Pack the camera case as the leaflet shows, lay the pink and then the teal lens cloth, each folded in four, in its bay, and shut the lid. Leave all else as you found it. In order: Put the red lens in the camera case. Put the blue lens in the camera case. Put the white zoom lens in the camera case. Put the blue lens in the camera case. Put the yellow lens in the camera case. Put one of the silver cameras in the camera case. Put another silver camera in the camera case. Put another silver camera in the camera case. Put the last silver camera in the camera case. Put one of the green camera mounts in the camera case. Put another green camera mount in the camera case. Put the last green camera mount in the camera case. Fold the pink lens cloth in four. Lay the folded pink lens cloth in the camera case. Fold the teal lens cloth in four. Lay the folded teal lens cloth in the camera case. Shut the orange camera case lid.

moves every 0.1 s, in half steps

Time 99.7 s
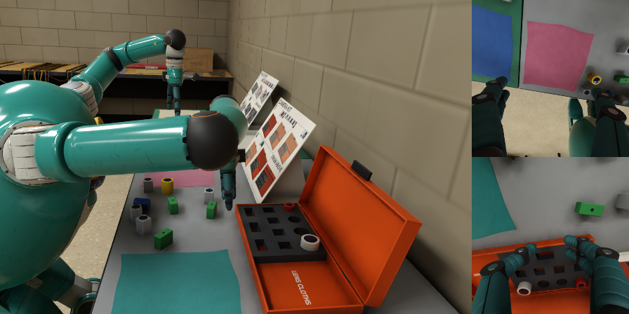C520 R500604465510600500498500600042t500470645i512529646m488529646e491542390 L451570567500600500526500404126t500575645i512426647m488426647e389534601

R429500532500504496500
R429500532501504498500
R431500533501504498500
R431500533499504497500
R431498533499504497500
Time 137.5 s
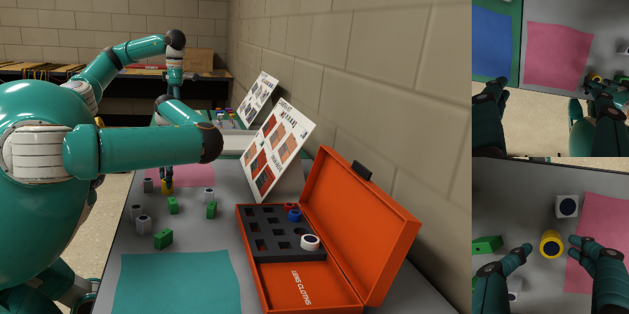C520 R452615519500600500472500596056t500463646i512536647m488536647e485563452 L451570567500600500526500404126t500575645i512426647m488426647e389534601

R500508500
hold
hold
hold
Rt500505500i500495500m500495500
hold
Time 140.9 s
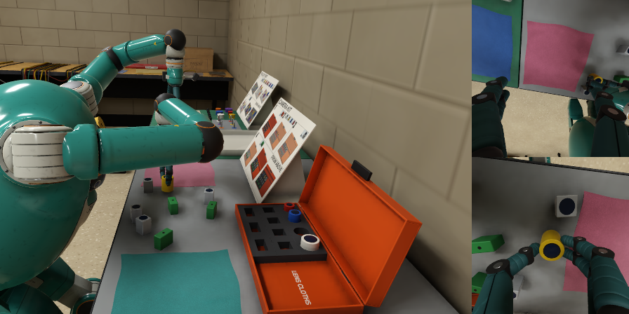C520 R452614519500600500472500596030t500476646i512524646m488524647e485563452 L451570567500600500526500404126t500575645i512426647m488426647e389534601

R500484500
R500480500
R500474500
R500468500
R503464497
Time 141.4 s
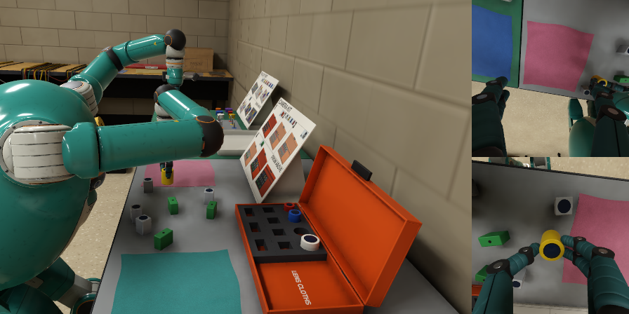C520 R453608519500600500472500596030t500476646i512524646m488524647e485559452 L451570567500600500526500404126t500575645i512426647m488426647e389534601

R509464495
R519470490
R531476482
R544486470499502502500
R555496464499504502500
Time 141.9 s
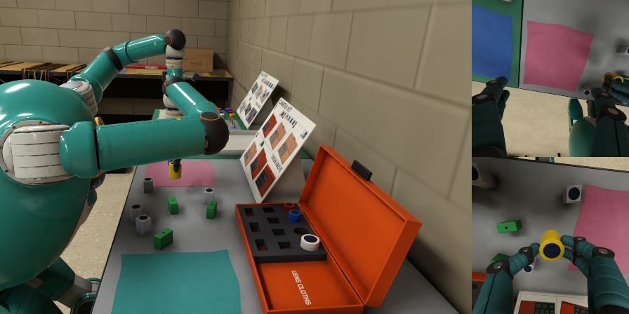C520 R461601513499600500473500596030t500476646i512524646m488524647e488556446 L451570567500600500526500404126t500575645i512426647m488426647e389534601

R561500462
R561500460500502500500
R561500460501504498500e519496443
R563500461
R563500461500502500500
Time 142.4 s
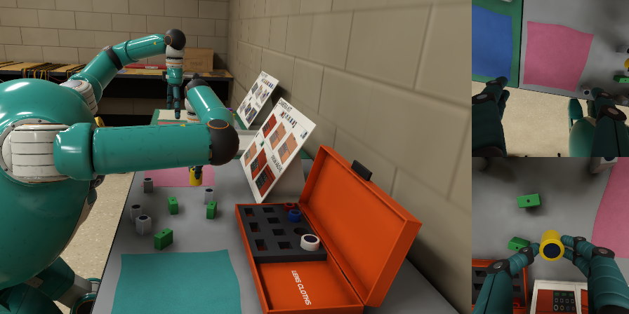C520 R477601503500600501475499597030t500476646i512524646m488524647e493556431 L451570567500600500526500404126t500575645i512426647m488426647e388533601

R561502462
R561500462498504499500
R561498460498504499500
R561498460500502500500
R561500462500502500500
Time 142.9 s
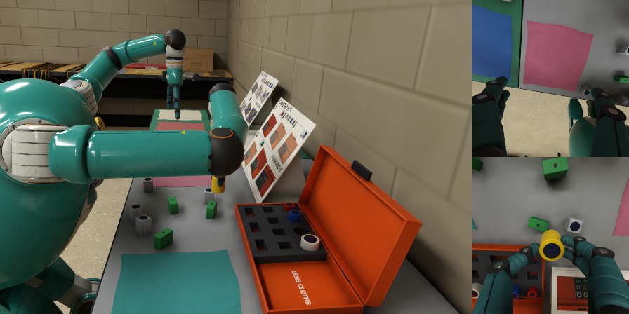C520 R495601491499600500478500598030t500476646i512524646m488524647e495557419 L451570567500600500526500404126t500575645i512426647m488426647e388533601

R562502463500504500500
R563500461
R561500460501504498500
R561500462
R562500463500502500500
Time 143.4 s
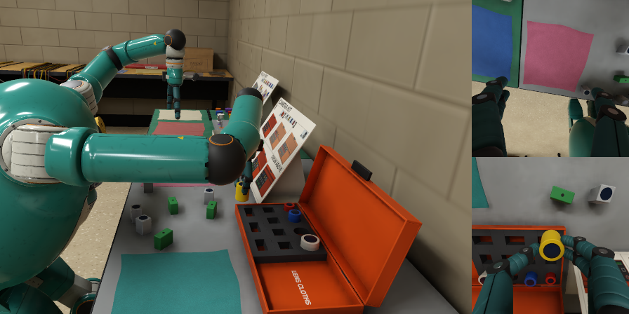C520 R513601480500600501481499598030t500476646i512524646m488524647e496557409 L451570567500600500526500404126t500575645i512426647m488426647e388533601

R563500461500502500500
R561500460498504499500
R561500460e500490485
R561500462500502500500e499490487
R561498462501502498500
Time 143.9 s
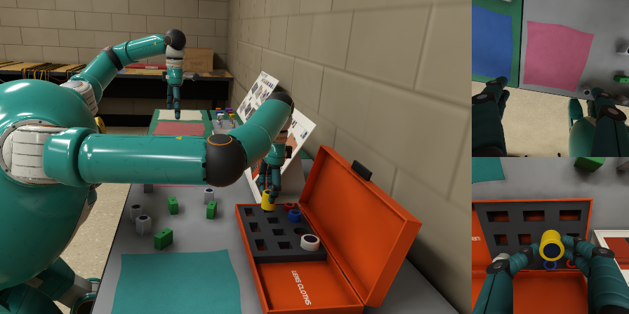C520 R530601469499600500484500599030t500476646i512524646m488524647e496556405 L451570567500600500526500404126t500575645i512426647m488426647e389533601

R561498462501504498500
R561500462
R557500465500502500500
R551500469498502499500
R543504474499502497500
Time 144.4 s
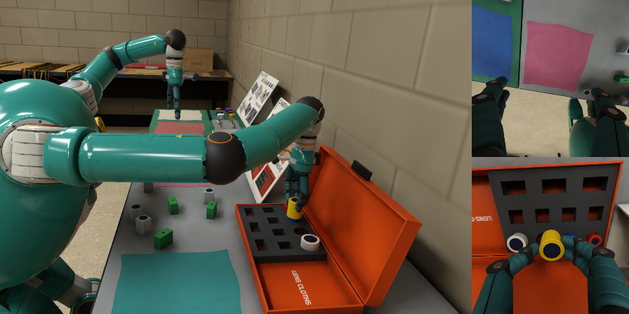C520 R546601460499600500486500599030t500476646i512524646m488524647e496555405 L451570567500600500526500404126t500575645i512426647m488426647e388533601

R533508477
R521516485500502500500
R511522494
R503522499
R500520500
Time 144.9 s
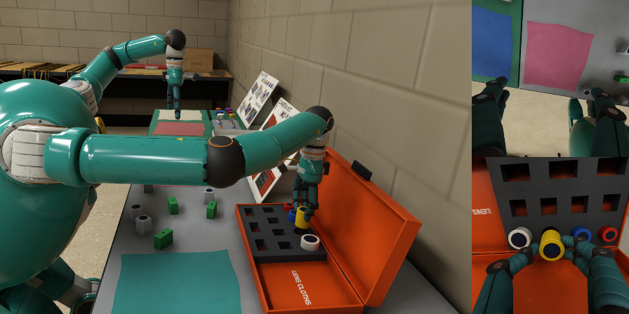C520 R550606457499600500487500599030t500476646i512524646m488524647e496557406 L451570567500600500526500404126t500575645i512426647m488426647e388533601

R500516500
R500512500
hold
hold
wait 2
R498502499
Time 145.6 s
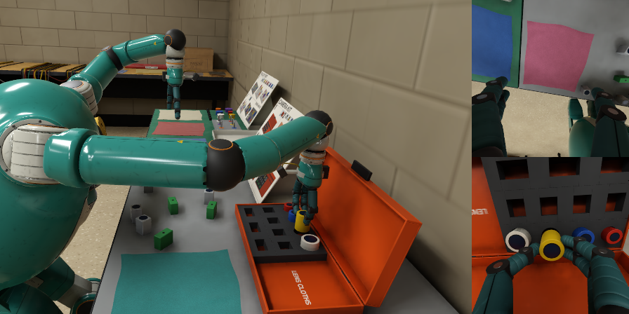C520 R550609457500600500487500599030t500476646i512524646m488524647e496559406 L451570567500600500526500404126t500575645i512426647m488426647e388533601

hold
R498502499
R500502500
R500504500
R500506500
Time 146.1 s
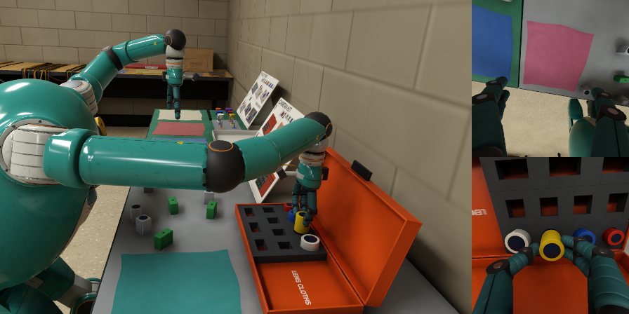C520 R549610457500600500487500599030t500476646i512524646m488524647e496559405 L451570567500600500526500404126t500575645i512426647m488426647e388533601

R500506500
R500508500
R498508499
R498508499
R500508500
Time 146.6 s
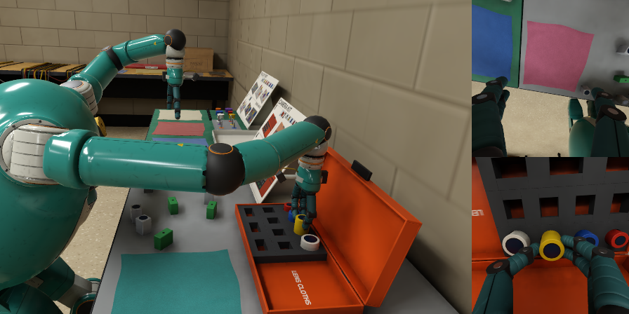C520 R549612456500600500487500599030t500476646i512524646m488524647e496560405 L451570567500600500526500404126t500575645i512426647m488426647e388533601

R500508500
R500506500
R500506500
R500508500
R500508500t500508498
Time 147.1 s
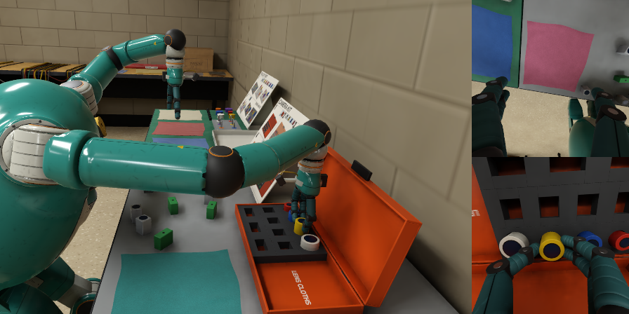C520 R549614456500600500487500599030t500476646i512524646m488524647e496562405 L451570567500600500526500404126t500575645i512426647m488426647e388533601

R500506500
R500508500
R500508500
R500506500
R500500500
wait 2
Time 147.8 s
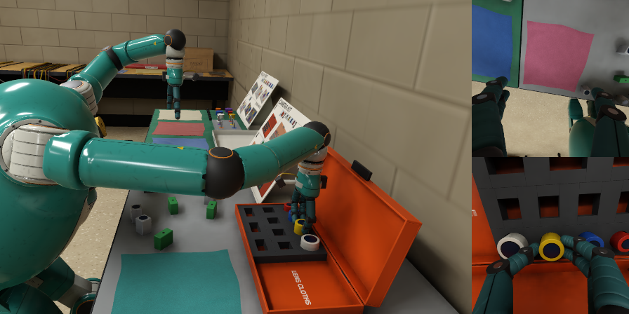C520 R549615456500600500487500599030t500476646i512523646m488524647e496562405 L451570567500600500526500404126t500575645i512426647m488426647e388533601

R500500500
hold
hold
Rt500505499i500497499m500495499
Rt500501500i500499500m500499500
Rt500499500i500501500m500501500
Rt500497500i500503500m500503500
Rt500497500i500503500m500503500
hold
Ri500501500
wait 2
Rm500500499
hold
Rt500500499
hold
R500498500
R500492500
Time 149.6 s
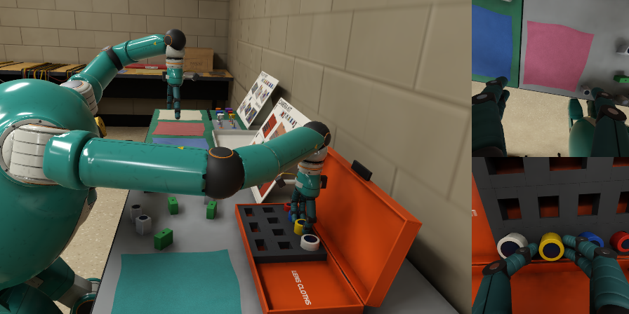C520 R549615456500600500487500599038t500472645i512527646m488527646e496562405 L451570567500600500526500404126t500575645i512426647m488426647e388533601

R500486500
R500482500
R500480500
R500482500
R500488500
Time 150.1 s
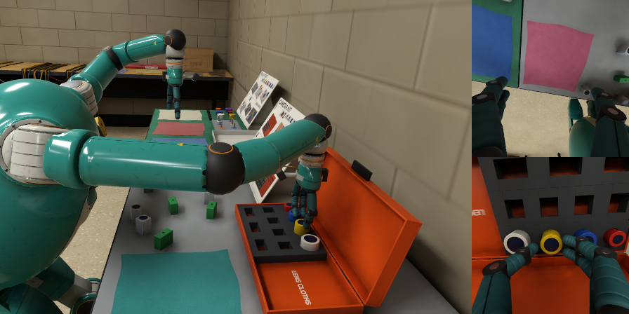C520 R549610456500600500487500599038t500472645i512527646m488527646e496560405 L451570567500600500526500404126t500575645i512426647m488426647e388533601

R500494500
hold
hold
R500496500t500497500i500503500m500503500
R500490500t500496500i500504500
R500482500
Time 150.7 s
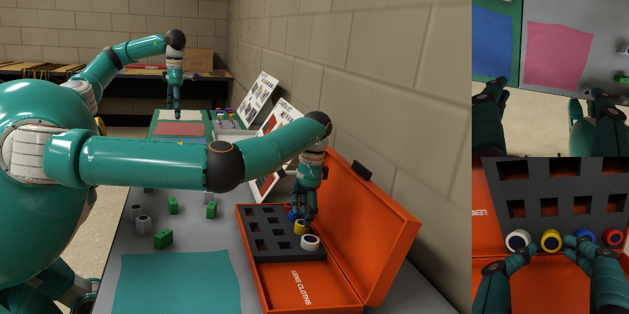C520 R549609456500600500487500599042t500470645i512529647m488529646e496559405 L451570567500600500526500404126t500575645i512426647m488426647e388533601

R499478502
R497476503500496500500
R491478507500494500500
R481486514500488500500
R472494521500482500500
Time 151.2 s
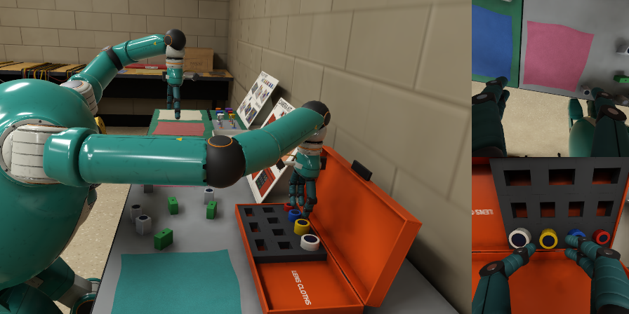C520 R548603458500600500484500599045t500468645i512531647m488530646e496557405 L451570567500600500526500404126t500575645i512426647m488426647e388533601

R465500527500478500500
R460500529500476500500
R458500530500474500500
R457500532500472500500
R456500534501472503500
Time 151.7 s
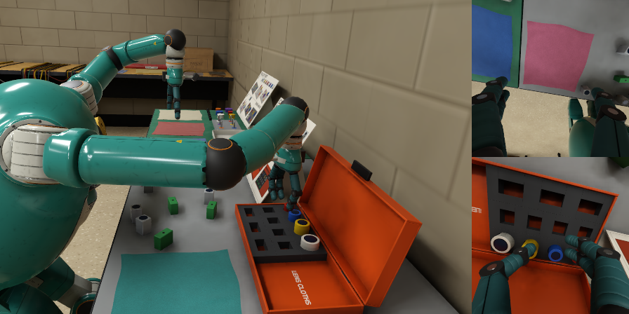C520 R536603467501600500459500591045t500468645i512531647m488530646e496558405 L451570567500600500526500404126t500575645i512426647m488426647e388533601

R456500534501472503500e501496509
R457500532500472500500
R459500533500472500500
R457502532500474500500
R457500532500474500500
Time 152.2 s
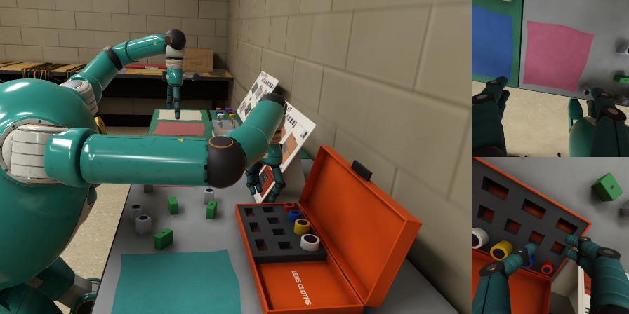C520 R524603476500600500436500577045t500468645i512531647m488530646e496558408 L451570567499600500526500404126t500575645i512426647m488426647e388533601

R457500532500472500500
R456500534501472503500
R457500532501474503500
R459500533500472500500
R459500533500472500500
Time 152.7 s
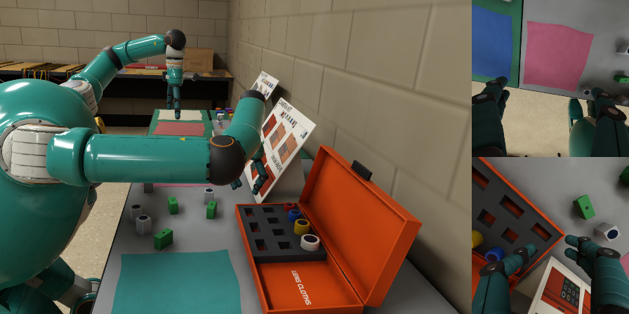C520 R512603485500600500418500557045t500468645i512531647m488530646e496559413 L451570567499600500526500404126t500575645i512426647m488426647e388533601

R456500534500474500500
R456498534500474500500
R457498532500472500500
R457500532500472500500
R457500532500472500500e496494531
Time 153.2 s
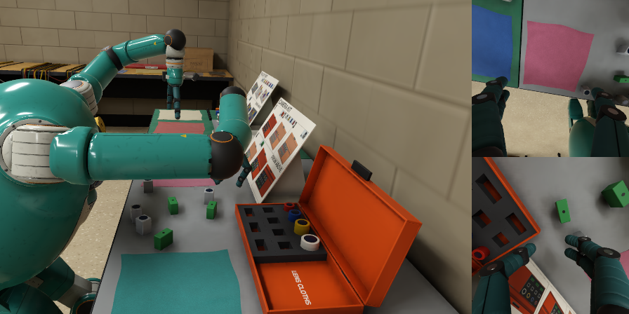C520 R500603494500600500406500534045t500468645i512531647m488530646e495559421 L451570567499600500526500404126t500575645i512426647m488426647e388533601

R459500533502474501500e496494526
R459500531502476501500
R463500528500476500500
R469500524500478500500
R475504520500484500500
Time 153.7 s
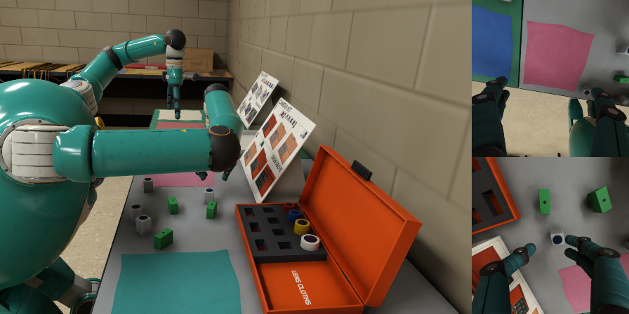C520 R489603503500600500401500511045t500468645i512531647m488530646e494559429 L451570567500600500526500404126t500575645i512426647m488426647e388533601

R481508514500488500500
R490514509
R497520503
R498518499
R498512499
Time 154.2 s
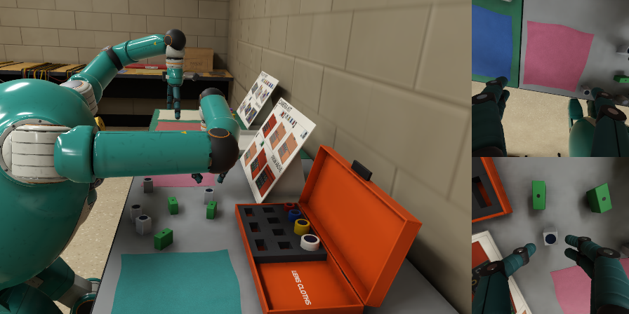C520 R487607505500600500400500506045t500468645i512531647m488530646e493561431 L451570567499600500526500404126t500575645i512426647m488426647e388533601

R500506500
R500502500500498500500
hold
hold
R500506500
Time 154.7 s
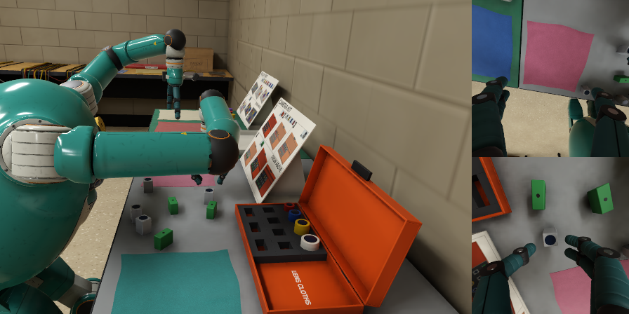C520 R487608505500600500400500505045t500468645i512531647m488530646e493561431 L451570567500600500526500404126t500575645i512426647m488426647e388533601

R501514503500498500500
R501524503499496502500
R500528500499496502500
R500530500500496500500
R500528500
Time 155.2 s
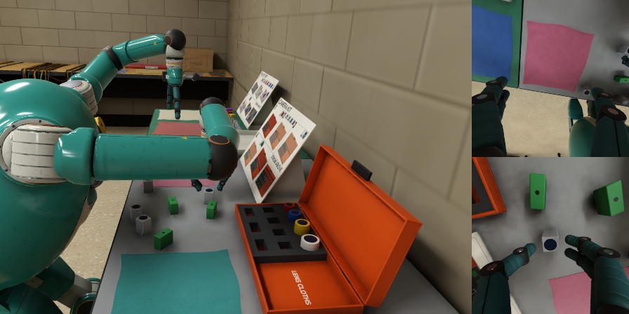C520 R487614505500600500400500502045t500468645i512531647m488530646e493565431 L451570567500600500526500404126t500575645i512426647m488426647e388533601

R500524500
R500518500
hold
R500502500
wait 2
Rt500504500i500495500m500496500
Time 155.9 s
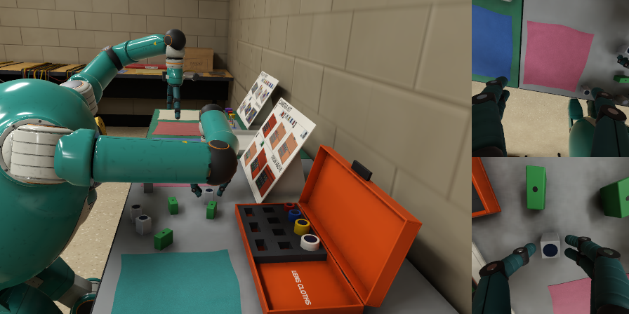C520 R487618505500600500400500502045t500468645i512531647m488530646e493567431 L451570567500600500526500404126t500575645i512426647m488426647e388533601

hold
Rt500504500i500495500m500496500
Rt500504500i500495500m500496500
Rt500504500i500495500m500496500
Rt500504500i500495500m500496500
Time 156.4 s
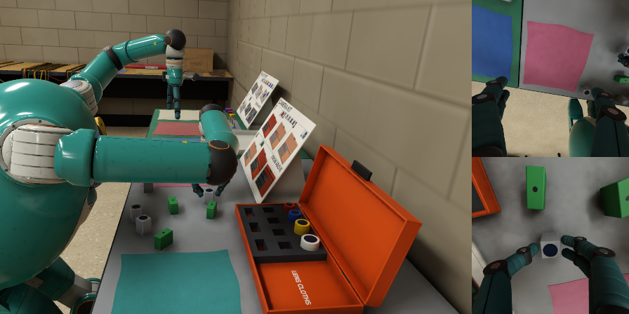C520 R487618505500600500400500502034t500473645i512525646m488525646e493567431 L451570567500600500526500404126t500575645i512426647m488426647e388533601

Rt500504500i500495500m500496500
Rt500504500i500495500m500496500
Rt500504500i500498500m500496500
Rt500499500i500501500m500496500
Rt500502499i500497499m500499500
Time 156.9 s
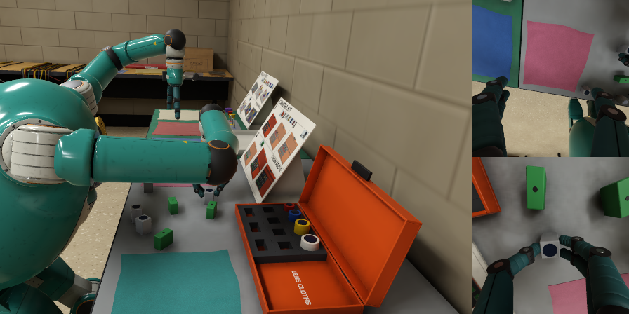C520 R487618505500600500400500502027t500477646i512521647m488521647e493567431 L451570567500600500526500404126t500575645i512426647m488426647e388533601

Rt500506498i500494498m500497499
Rt500509497i500493498m500496498
Rt500508498
hold
Rm500495499
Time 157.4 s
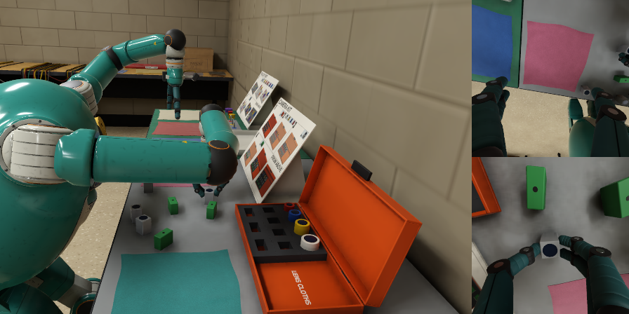C520 R487618505500600500400500502025t500478645i512520646m488520646e493567431 L451570567500600500526500404126t500575645i512426647m488426647e388533601

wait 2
R500498500
R500496500
R500492500
R500492500
R500492500
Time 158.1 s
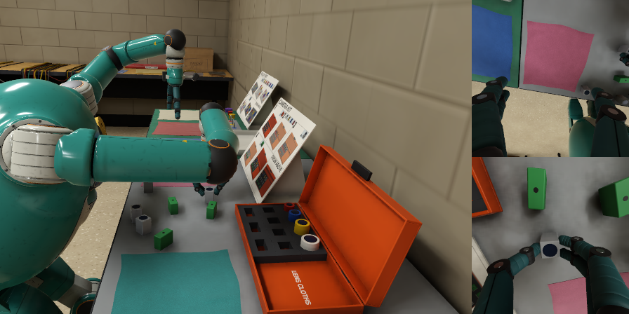C520 R487617505500600500400500502025t500478645i512520646m488520646e493567431 L451570567500600500526500404126t500575645i512426647m488426647e388533601

R500494500
hold
hold
R500494500
R500486500
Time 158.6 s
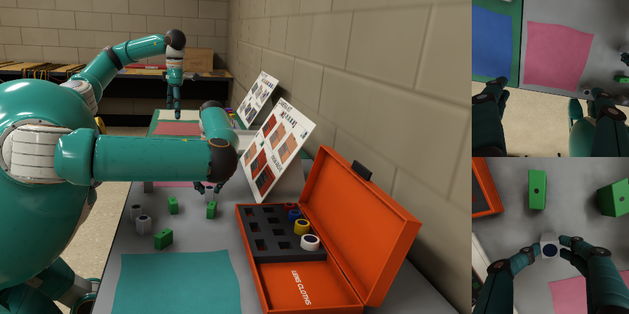C520 R487615505500600500400500502025t500478645i512520646m488520646e493566431 L451570567500600500526500404126t500575645i512426647m488426647e388533601

R500474500
R501464498
R508458497
R516458493
R534470486500498500500
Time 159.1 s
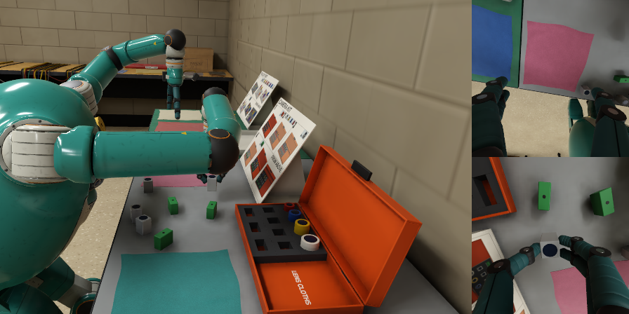C520 R489605504500600500400500501025t500478645i512520646m488520646e493561431 L451570567500600500526500404126t500575645i512426647m488426647e388533601

R550484477500494500500e506484474
R559494472500494500500e507488473
R564498470500494500500e506494470
R564502470500494500500
R564500470500494500500
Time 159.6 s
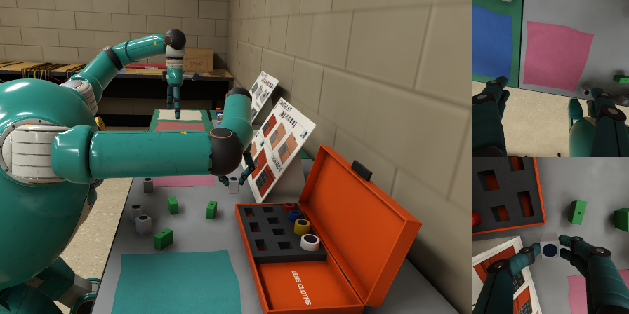C520 R506604496500600500400500495025t500478645i512520646m488520646e495558423 L451570567500600500526500404126t500575645i512426647m488426647e388533601

R564500470500494500500
R566500470501494498500
R563500472501494498500
R563500472500494500500
R561502473500494500500
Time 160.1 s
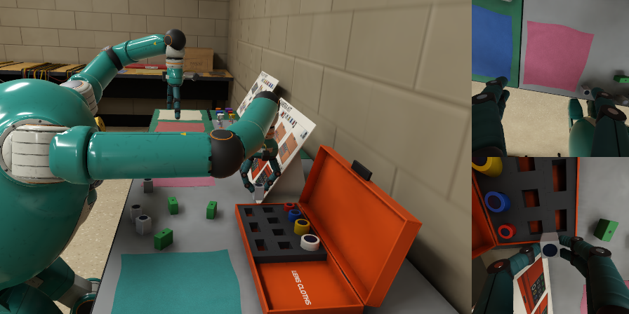C520 R524604487499600500401499490025t500478645i512520646m488520646e495558420 L451570567500600500526500404126t500575645i512426647m488426647e388533601

R553506476501494498500
R535516484501496498500
R516524493
R505522498
R500516500
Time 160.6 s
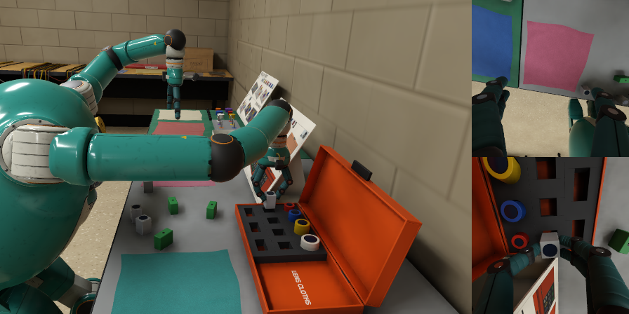C520 R531609484500600500401500487025t500478645i512520646m488520646e495560419 L451570567500600500526500404126t500575645i512426647m488426647e388533601

hold
hold
hold
R500500500
R500502500
R500504500500502500500
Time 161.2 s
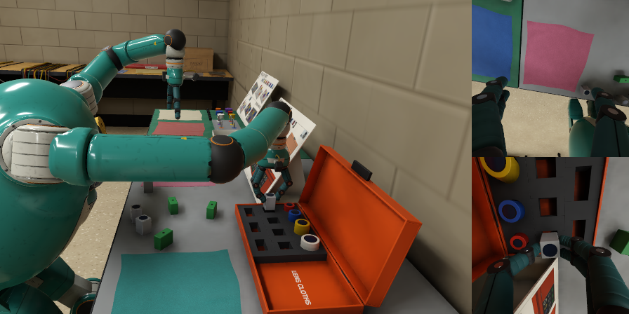C520 R531610484500600500401500487025t500478645i512520646m488520646e495561419 L451570567500600500526500404126t500575645i512426647m488426647e388533601

R500504500
R499504502
R499504502
R500506500
R501508498
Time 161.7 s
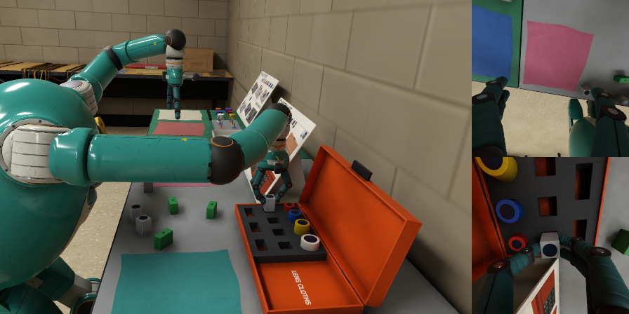C520 R531611485500600500401500488025t500478645i512520646m488520646e495561419 L451570567500600500526500404126t500575645i512426647m488426647e388533601

R500508500
R500508500
R498508499
R498508499
R501508498
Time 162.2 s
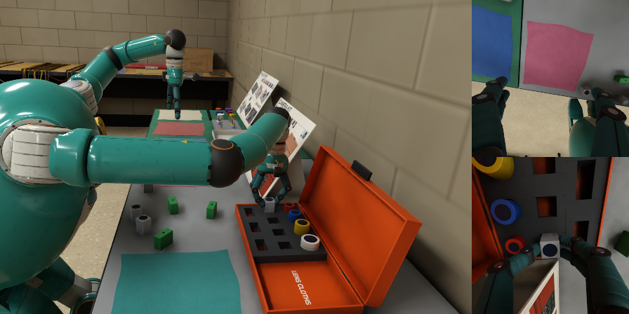C520 R530614484500600500401500488025t500478645i512520646m488520646e495563419 L451570567500600500526500404126t500575645i512426647m488426647e388533601

R502508501
R502506501
R500506500
R500508500
R500508500
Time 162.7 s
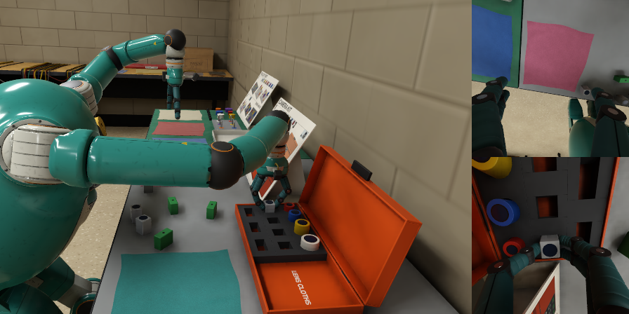C520 R531616484500600500401500488025t500478645i512520646m488520646e495564419 L451570567500600500526500404126t500575645i512426647m488426647e388533601

R500508500
R500508500
R498508499
R500500500
hold
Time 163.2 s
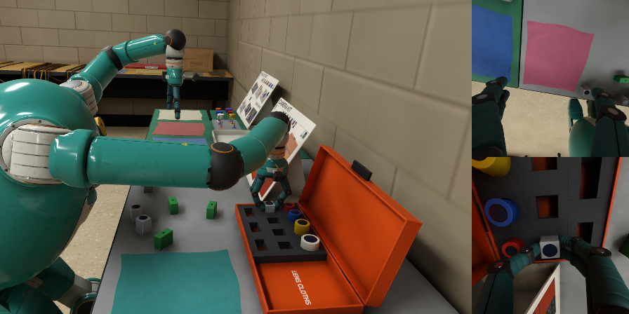C520 R531616485500600500401500488025t500478645i512520646m488520646e495564419 L451570567500600500526500404126t500575645i512426647m488426647e388533601

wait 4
Rt500506498i500496499
R498500499t500503499i500498499m500498499
Rt500499500i500501500m500501500
Rt500498500i500502500m500502500
Rt500497500i500503500m500503500
Rt500496500i500504500m500504500
Ri500504500m500504500
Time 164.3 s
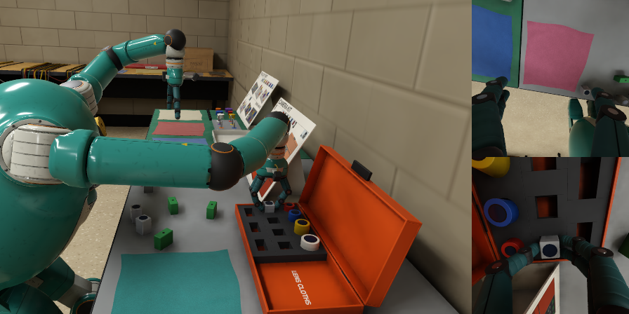C520 R530616484500600500401500488030t500475645i512522646m488523646e495564418 L451570567500600500526500404126t500575645i512426647m488426647e388533601

Ri500504500
Rt500499500m500502500
Rt500499500
Rm500501500
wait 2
R500496500t500496500i500504500m500504500
R500490500
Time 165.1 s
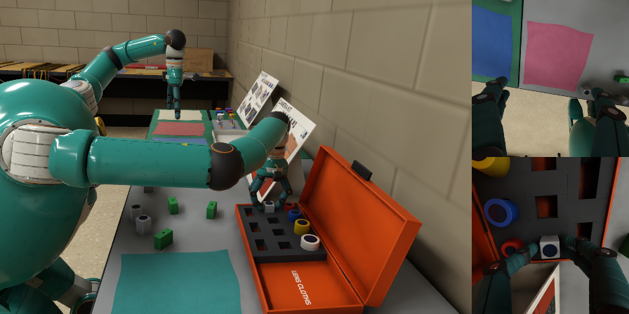C520 R530616484500600500401500488039t500471645i512527647m488527646e495564418 L451570567500600500526500404126t500575645i512426647m488426647e388533601

R500482500t500497500
R500478500
R500472500
R500466500
R495464502
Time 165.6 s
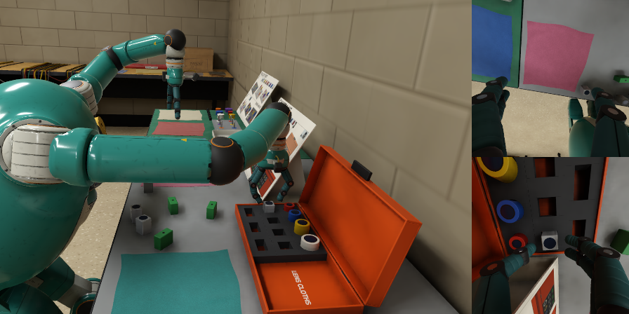C520 R530609484500600501401500488045t500469645i512531647m488530646e495561419 L451570567500600500526500404126t500575645i512426647m488426647e388533601

R487468506500504500500
R474476511500512500500
R462484515499518502500
R449492518499524502500
R442498522500526500500
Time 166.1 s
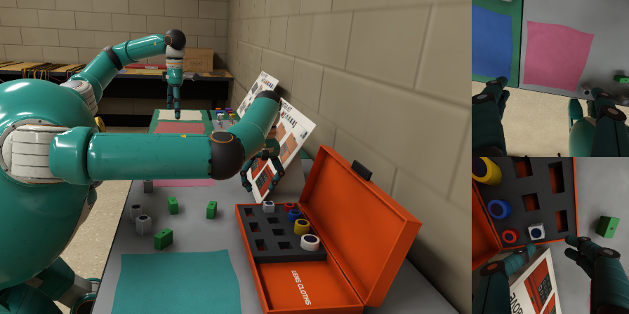C520 R524603487500600500400500499045t500469645i512531647m488530646e495559419 L451570567500600500526500404126t500575645i512426647m488426647e388533601

R439500523500526500500
R438500525500526500500
R438500525499526502500e498500514
R441500524499528502500e498496514
R441498524500528500500e498492516
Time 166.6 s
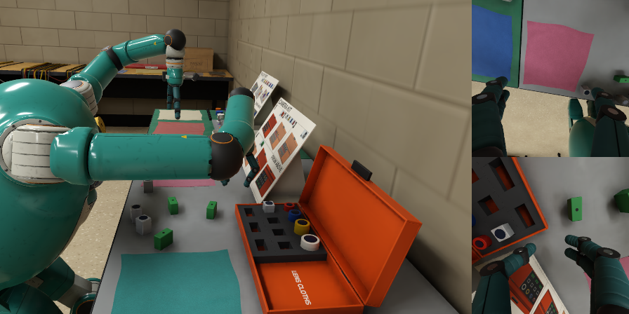C520 R507603494500600500403500524045t500469645i512531647m488530646e495560422 L451570567500600500526500404126t500575645i512426647m488426647e388533601

R439500523500526500500e498482516
R439500523499526502500e497482518
R439500523499528502500
R439500523500528500500
R439500523500526500500
